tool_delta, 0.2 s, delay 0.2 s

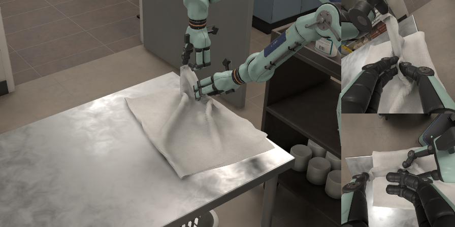R 93 1051 1801, 1 100 -1, 46 -1 -89, 49, tips 0 -88 178, 15 -16 152, -15 -16 151. L 107 1140 1779, -69 62 38, 71 48 51, 0, tips 0 6 177, 15 -6 179, -15 -5 179. Camera 1191, 0 57 82, 100 0 0

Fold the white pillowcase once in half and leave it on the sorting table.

R500497497501500500504t500496498i500500500m500500500 L498500500500500500500t500476486i500520490m500520490
